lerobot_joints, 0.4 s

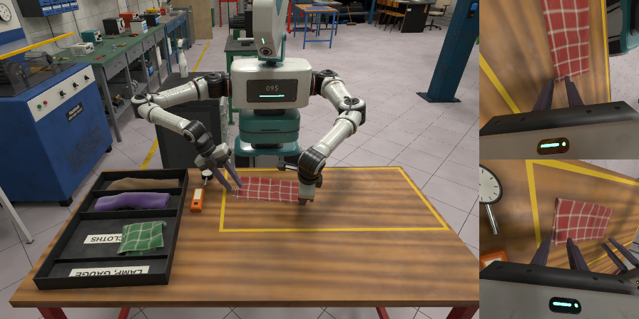R joints 77 65 -85 119 -82 60 -122, 410 -155 860, 8 51 -86, 15 84 51, 39. L joints 90 6 -101 47 -67 105 -58, 481 91 858, -46 6 -89, -87 15 46, 29. Torso joints 308. Base. Camera 1299 -106 1535, -85 -2 -53, -1 100 -2
{"right_j1.pos": 77.2, "right_j2.pos": 65.2, "right_j3.pos": -84.9, "right_j4.pos": 118.6, "right_j5.pos": -81.6, "right_j6.pos": 59.9, "right_j7.pos": -121.6, "right_grip.pos": 30, "left_j1.pos": 89.9, "left_j2.pos": 6.3, "left_j3.pos": -101.1, "left_j4.pos": 47.3, "left_j5.pos": -67.1, "left_j6.pos": 104.7, "left_j7.pos": -58.2, "left_grip.pos": 23, "t1.pos": 307.9, "forward.pos": 0.0, "left.pos": 0.0, "turn_left.pos": 0.0}

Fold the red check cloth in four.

{"right_j1.pos": 85.0, "right_j2.pos": 58.0, "right_j3.pos": -84.1, "right_j4.pos": 118.3, "right_j5.pos": -83.7, "right_j6.pos": 72.9, "right_j7.pos": -111.0, "right_grip.pos": 38, "left_j1.pos": 93.5, "left_j2.pos": 18.7, "left_j3.pos": -97.7, "left_j4.pos": 64.4, "left_j5.pos": -68.5, "left_j6.pos": 94.6, "left_j7.pos": -53.6, "left_grip.pos": 23, "t1.pos": 307.9, "forward.pos": -0.1, "left.pos": 0.0, "turn_left.pos": 0.0}
